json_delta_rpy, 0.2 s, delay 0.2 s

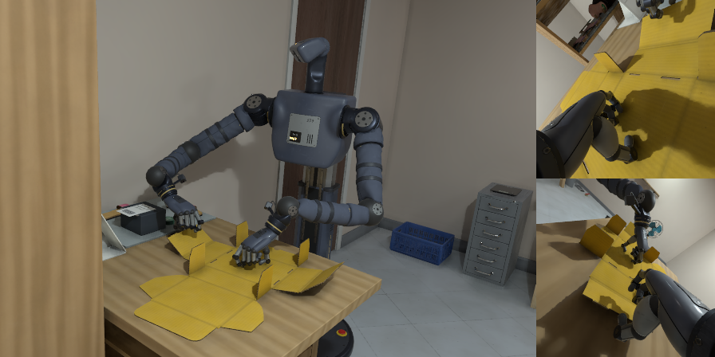R 538 -205 48, 2 18 -98, 8 98 18, 29, tips 16 17 107, 16 77 107, 6 43 75, -10 40 66, -22 39 60. L 548 48 -1, 1 1 -100, -80 60 0, 29, tips 15 -16 107, 16 -77 107, 6 -43 74, -10 -40 66, -22 -39 59. Base. Camera 1723 669 661, -86 -43 -27, -46 88 7

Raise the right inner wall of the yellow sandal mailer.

{"right": {"position": {"x": 2.6, "y": 5.4, "z": 4.8}, "rotation": {"roll": -0.1, "pitch": 0.1, "yaw": -4.6}, "grip": 0.25}, "left": {"grip": 0.33}, "base": {"forward": 0.0, "left": 0.0, "turn_left": 0.1}}
